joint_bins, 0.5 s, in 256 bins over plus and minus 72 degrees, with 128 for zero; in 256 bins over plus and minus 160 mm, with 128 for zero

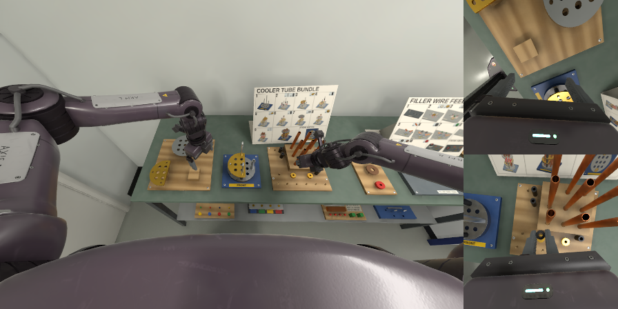R joints 87 76 -114 115 -40 -22 -72, 478 -308 978, 43 9 -90, 19 -98 0, 17. L joints 92 30 -108 93 -73 0 32, 490 123 998, 0 0 -100, 86 -51 0, 106. Torso joints 865. Base. Head 0 56. Camera 127 -3 1564, 55 0 -83, 0 -100 0

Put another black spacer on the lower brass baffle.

136 94 136 128 105 124 165 23 132 152 124 136 128 128 175 247 126 128 128 128 128 128
